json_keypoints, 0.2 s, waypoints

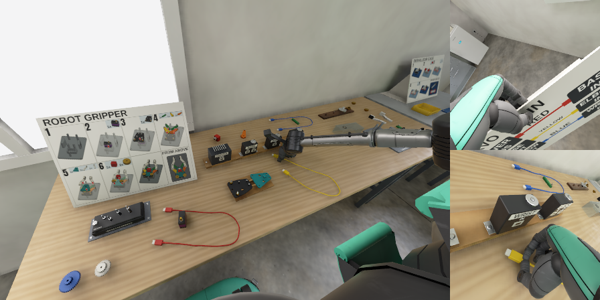R 480 -477 -5, 8 6 -100, 59 -81 -1, 0, tips 17 38 106, 19 50 107, 7 44 68, -10 40 61, -21 40 55. L 104 623 380, -7 -14 -99, -45 -88 15, 0, tips 14 -38 124, 19 -51 125, 4 -52 124, -13 -50 122, -27 -54 109. Base. Camera 111 -31 534, 66 -29 -69, -38 -93 3
{"right": {"points": [471.4, -484.5, 114.6, 474.5, -469.0, -4.8, 486.4, -485.2, -4.9], "thumb": [16.9, 37.9, 105.9], "index": [19.3, 50.3, 107.4], "middle": [6.8, 43.7, 68.2], "ring": [-9.9, 40.1, 60.6], "little": [-21.1, 39.8, 54.5]}, "left": {"points": [112.1, 639.7, 498.8, 99.5, 614.7, 381.7, 108.5, 632.3, 378.7], "thumb": [14.2, -38.4, 124.0], "index": [19.1, -51.4, 125.3], "middle": [3.6, -51.9, 123.9], "ring": [-12.6, -50.1, 121.5], "little": [-27.2, -53.8, 108.8]}, "base": [0.0, 0.0, 0.000]}

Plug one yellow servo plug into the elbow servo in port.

{"right": {"points": [471.4, -486.9, 134.1, 473.6, -470.7, 14.8, 485.7, -487.1, 14.5], "thumb": [18.3, 43.4, 103.5], "index": [20.4, 45.1, 104.4], "middle": [6.8, 43.6, 67.0], "ring": [-10.0, 40.7, 57.8], "little": [-20.9, 39.8, 53.2]}, "left": {"points": [113.3, 638.7, 499.9, 99.8, 614.1, 382.8, 108.9, 631.6, 379.8], "thumb": [16.2, -55.8, 117.0], "index": [19.5, -37.6, 119.3], "middle": [3.7, -50.4, 123.1], "ring": [-12.3, -49.1, 120.5], "little": [-27.2, -53.7, 108.8]}, "base": [0.0, 0.3, 0.000]}
